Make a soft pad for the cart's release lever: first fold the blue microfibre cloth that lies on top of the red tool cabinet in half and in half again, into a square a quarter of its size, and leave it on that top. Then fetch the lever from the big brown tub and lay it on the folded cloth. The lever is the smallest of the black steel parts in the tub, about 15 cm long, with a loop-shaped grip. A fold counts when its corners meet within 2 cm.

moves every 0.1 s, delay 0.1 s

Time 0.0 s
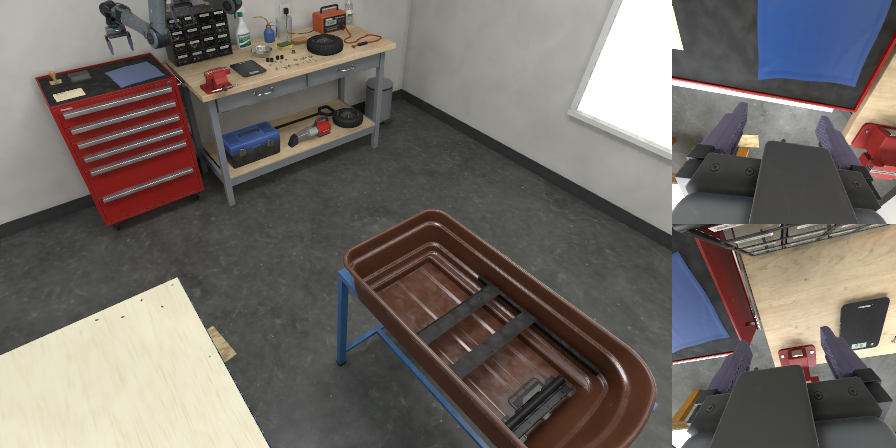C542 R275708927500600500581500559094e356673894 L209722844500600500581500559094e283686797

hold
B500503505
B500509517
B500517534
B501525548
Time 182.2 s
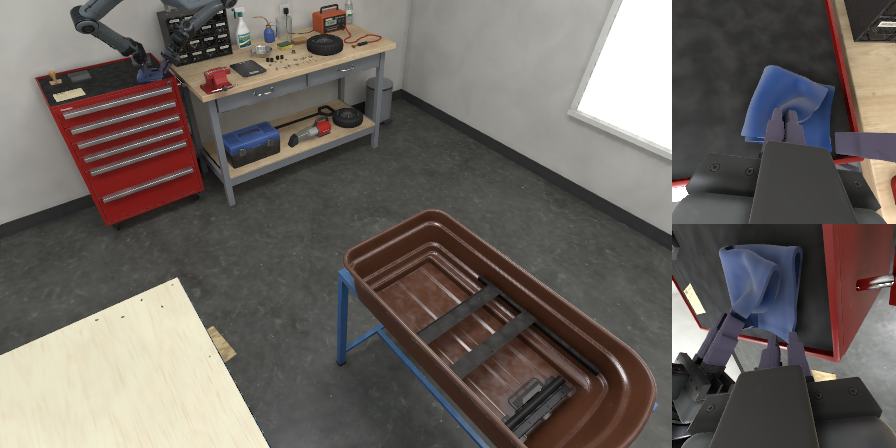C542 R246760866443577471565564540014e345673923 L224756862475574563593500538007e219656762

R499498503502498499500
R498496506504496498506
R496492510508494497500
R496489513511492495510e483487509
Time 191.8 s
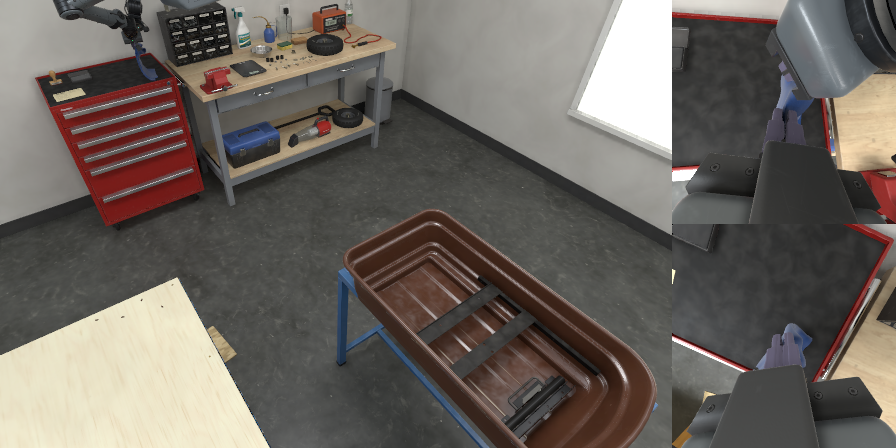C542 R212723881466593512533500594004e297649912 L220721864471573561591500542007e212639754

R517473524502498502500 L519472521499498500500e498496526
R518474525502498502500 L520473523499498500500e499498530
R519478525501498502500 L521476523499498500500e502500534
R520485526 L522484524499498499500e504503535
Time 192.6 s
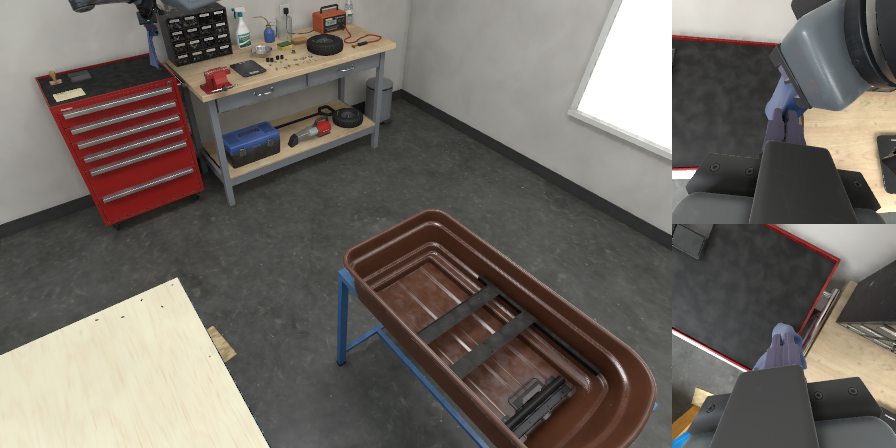C542 R229708902461591511528500596004e316643933 L238704886468574560589501546007e213639780

R521500528500499500500 L522500525499499500500e515508534
R521500527 L522500525e515508532
R519500526 L522499524500499499500e516507529
R514500520 L516500518
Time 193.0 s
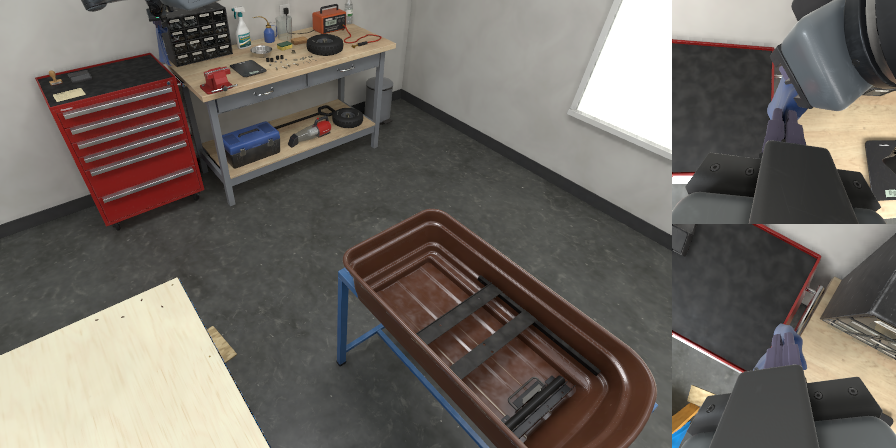C542 R238708914461591511528501596004e329642940 L247704898468574560588501547007e219642794

R510500514501499500500 L511500512
R505501508 L506500505
hold
hold
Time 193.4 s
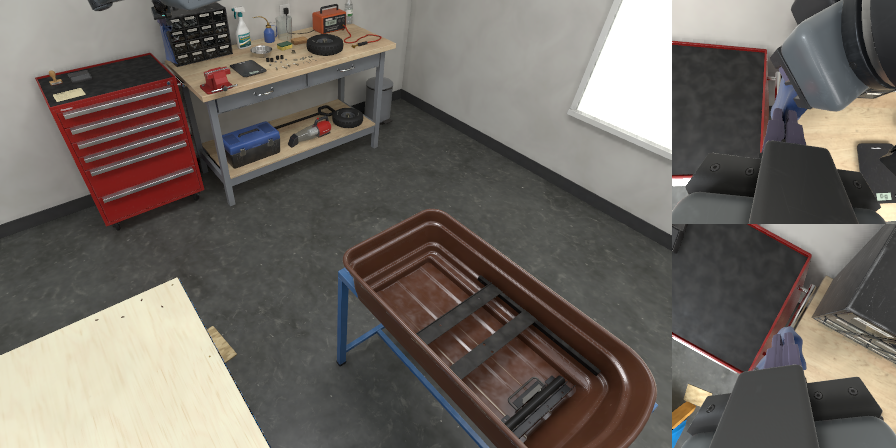C542 R242708919461591511527500596004e335641943 L251703902467573560588500547007e223644801

R499500501
hold
hold
hold
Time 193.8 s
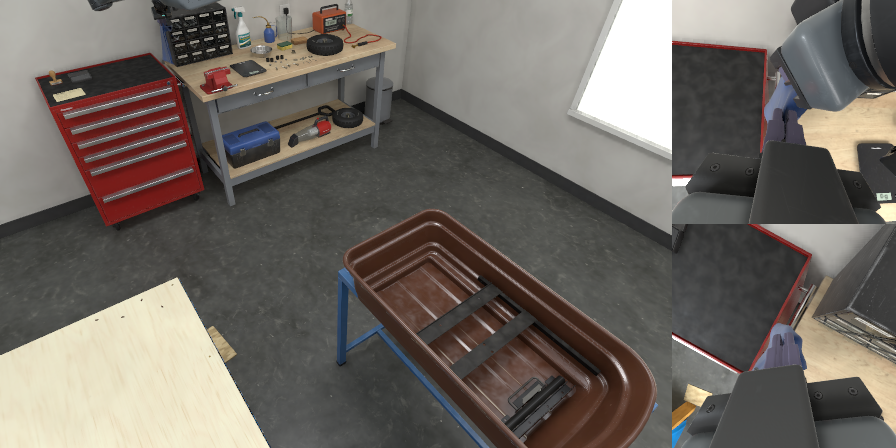C542 R241708919461591511527500596004e335641943 L251703902467573560588500547007e223644801

hold
hold
hold
hold
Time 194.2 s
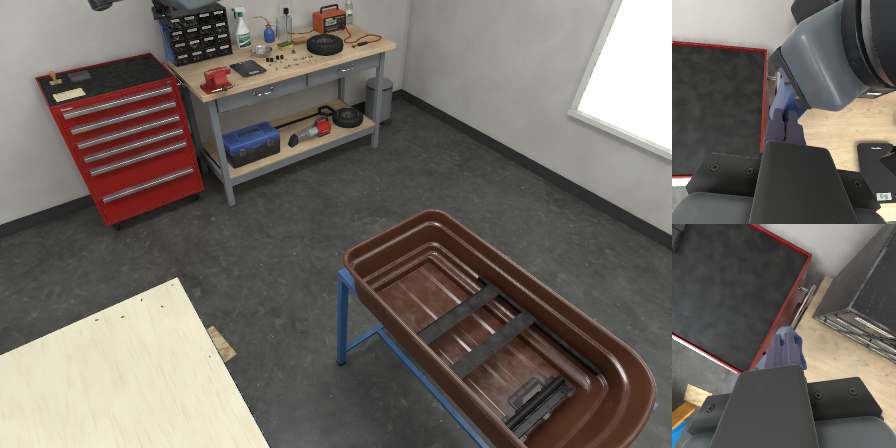C542 R241708919461591511527500596004e335641943 L251703902468573560588500547007e223644801

hold
hold
hold
hold
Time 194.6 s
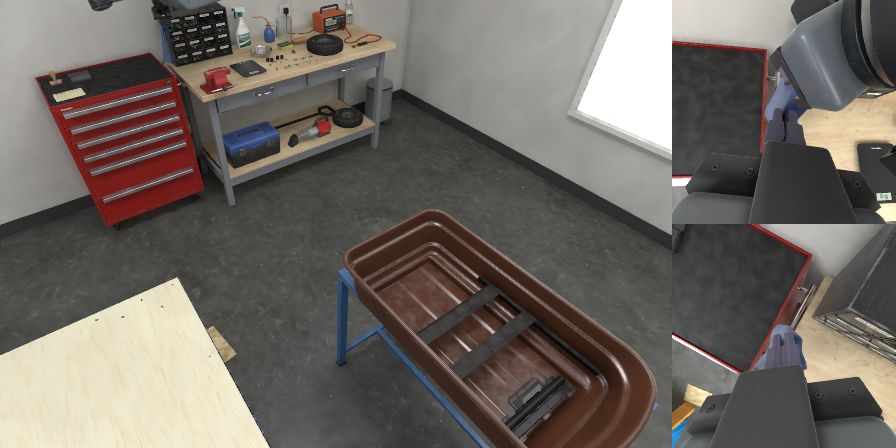C542 R241708919461591511527500596004e335641943 L251703902468573560588500547007e223644801

hold
hold
hold
hold
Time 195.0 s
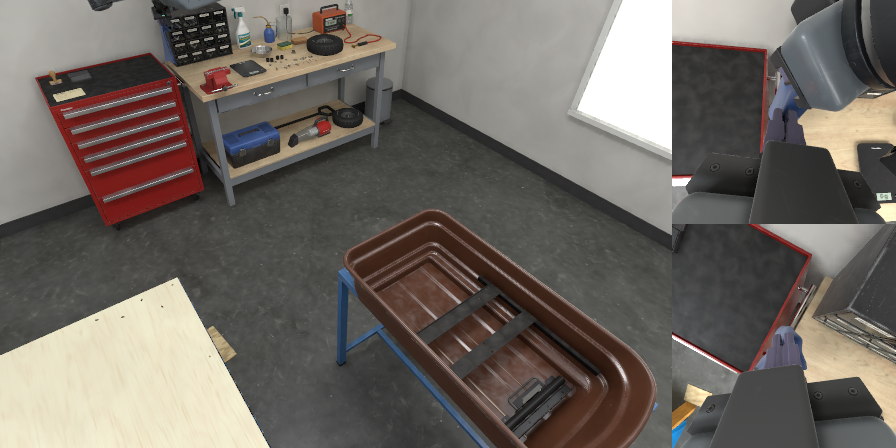C542 R241708919461591511527500596004e335641943 L251703902468573560588500547007e223644801

R499506502 L501507499
R499512502 L500514499
R499520502 L500522499
R498526502 L500528499e502503500
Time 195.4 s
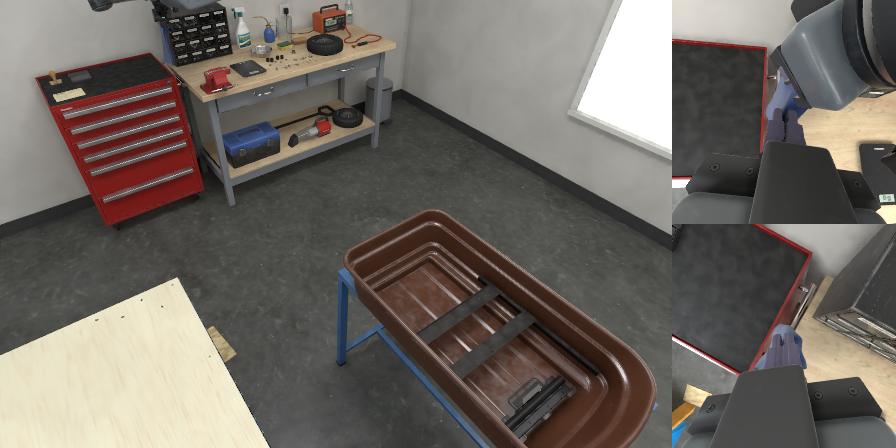C542 R241711919461591511527500596004e335642942 L250707902467573560588500547007e223644801

R497529501 L499530497499500499500e501502499
R494527499 L495528495500500498500e498502495
R488521494 L489522490501500495500e492500486
R482514490501501501500 L483515486502500494500e487497478
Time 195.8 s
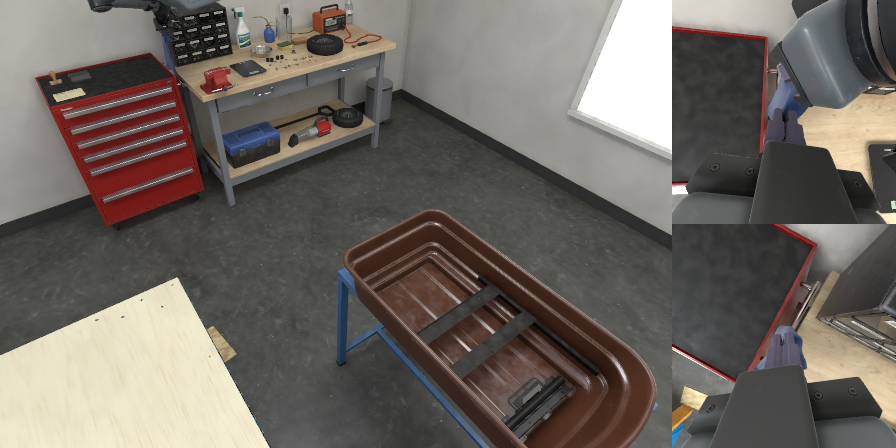C542 R239723918461591511527500596004e335647940 L249719901469574560588498548007e223645800

R477510487 L478511483503500493500e485495472
R477509486 L478510482504500491500e485495469
R477508486 L478509482505500489500e486496467
R478509486 L479510483505500488500
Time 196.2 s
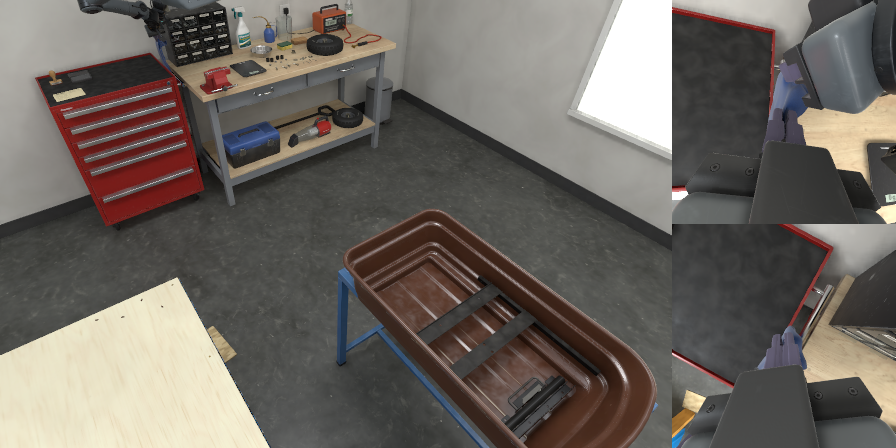C542 R230727911461591511527500596004e326650935 L239724895477573564587486547007e217643789

R479510486 L480511482506500487500
R480510487501499500500 L481511482507500486500
R481510487 L481511483507500486500
R481511488 L481512484507500486500
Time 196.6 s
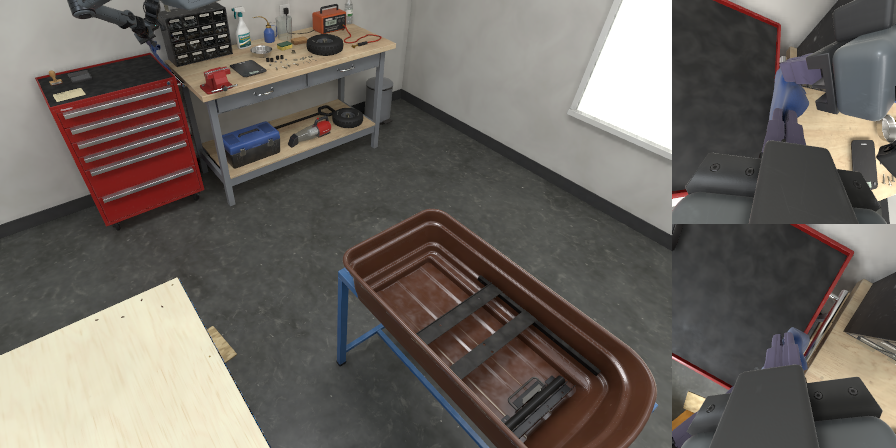C542 R222731905461591511527500596004e317653928 L232727888489570570583468546006e214644775

R483512488501500501500 L483514484507500486500e501506477
R484513488501500502500 L484515484507500486500e502507480
R485513489501499502500 L485515484507500486500e504510482
R485513488501499502500 L485515484507500486500e506512485
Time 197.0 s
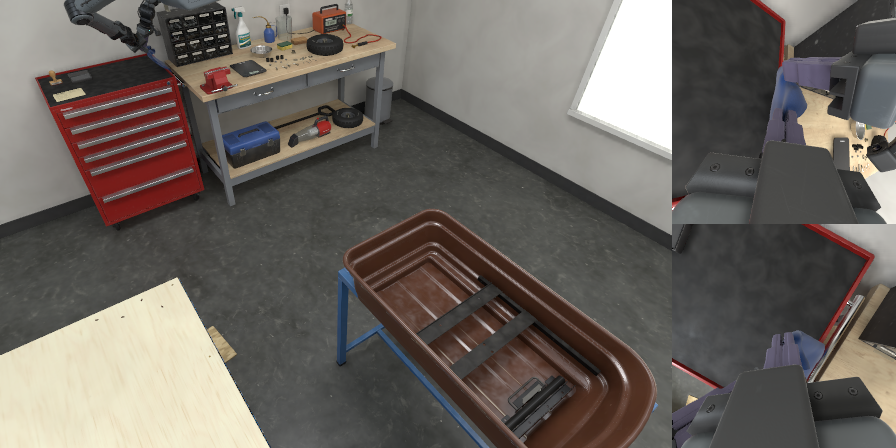C542 R214736898460591511526500597004e311655922 L223734881503562579572444541006e215647765

R484513488501500502500 L485515484507499487500e506512488
R484513488501500503500 L485515484506499488500
R484512487501499503500 L485515483506500490500
R484512487501499503500e487501484 L484515483506500491500
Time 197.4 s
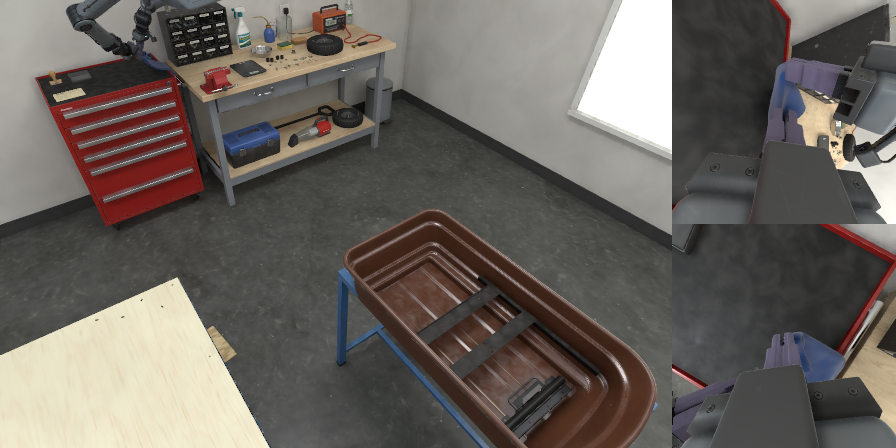C542 R208742892457590511525500597004e306657915 L216740875513552584560428535006e217653760

R483512486502500503500 L483515482504500491500
R482510486502500503500 L483513482504500492500
R482509486501500504500 L483512481503500495500
R481509485501500504500 L483512481502500497500
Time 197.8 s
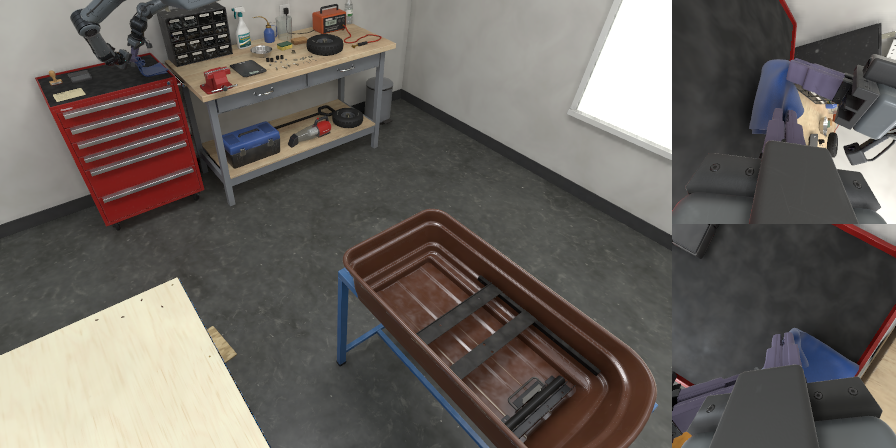C542 R200747885453588512524500597004e300658907 L209746868518544588551419530006e221658758

R480508485502500504500 L481511481501500497500
R480507484502500504500 L481510480501500498490
R481508485502499504500 L481510481501500498500
R482508486502499504500 L483510482501500498500
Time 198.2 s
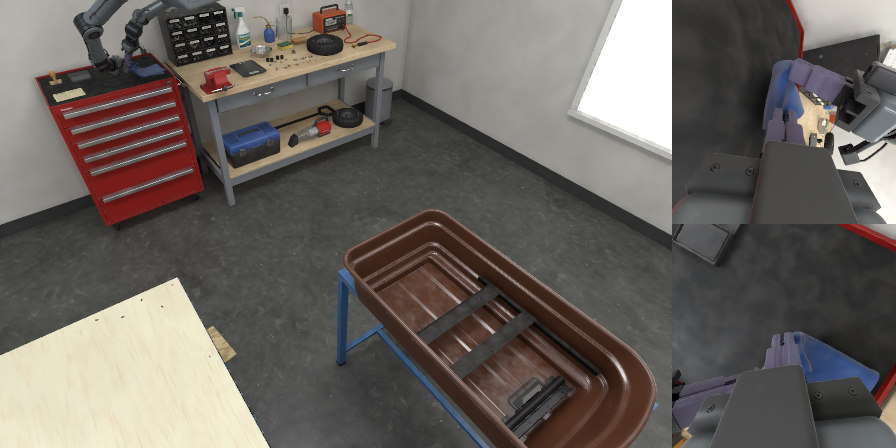C542 R192750878449585512524500597004e295660896 L201750860519542589548417529006e223661758

R485505489501500504500 L487507485
R490503493 L491505489
R495502499501500501500 L496503494
hold
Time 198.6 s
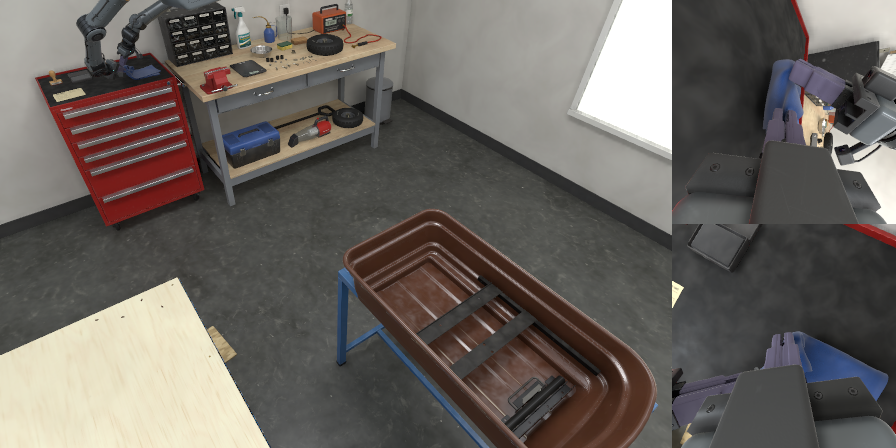C542 R187752873446583513524501597003e291660885 L196753856519541589547416528006e225663759

hold
hold
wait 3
R500498502 L501499498502501497500
R500497502 L501498498503501494500
